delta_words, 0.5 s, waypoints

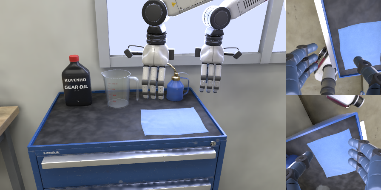R 239 315 804, 0 100 0, -19 0 -98, 71, tips 0 -51 145, 23 38 147, 0 38 147, -23 38 147. L 40 289 690, 0 100 0, 19 0 98, 74, tips 0 51 145, 23 -40 147, 0 -40 147, -23 -40 147. Camera 1440, 0 41 91, 100 0 0

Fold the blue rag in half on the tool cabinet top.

R left 15 down 61 near 51 ccw 15 close 33t500521500i500485500m500485500r500485500 L left 8 down 84 away 39 ccw 15 close 34t500481500i500516500m500516500r500516500
